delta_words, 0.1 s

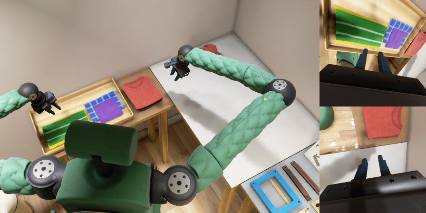R 29 1398 1179, -28 95 14, -53 -27 80, 30. L -580 1399 973, 29 94 16, 78 -33 52, 29. Base. Camera 1620, -3 82 57, 100 4 0

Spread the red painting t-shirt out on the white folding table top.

R right 0 tipaway 0 L right 44 up 11 away 18 tipnear 1 ccw 3 tipleft 2 open 4
